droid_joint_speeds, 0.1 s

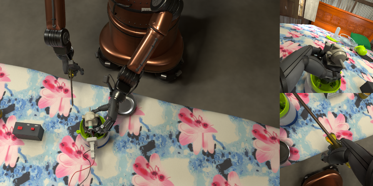R joints 2 67 -6 71 -8 38 68, 574 -121 120, -20 68 -71, 35 -62 -70, 0, tips 15 41 99, 17 33 54, 5 31 53, -9 30 52. L joints 6 101 22 34 -26 -22 53, 773 -6 138, 56 -75 -35, -81 -59 -1, 55, tips 12 -4 106, 17 -71 106, 3 -72 105, -11 -75 102. Torso joints 7. Camera 1172 264 1273, -44 -11 -89, -25 97 1

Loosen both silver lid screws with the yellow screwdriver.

[0.40, 0.04, 0.29, 0.45, -0.01, -1.32, -0.43, 1.00, 0.000, 0.000, 0.000, 0.000, 0.000, 0.000, 0.000, 0.000, 0.000, 0.000, 0.000, 0.000, -0.01, 0.01, 0.00, -0.01, 0.00, 0.01, 0.00, 0.50, 0.000, 0.000, 0.000, 0.000, 0.000, 0.000, 0.000, 0.000, 0.000, 0.000, 0.000, 0.000, 0.000]
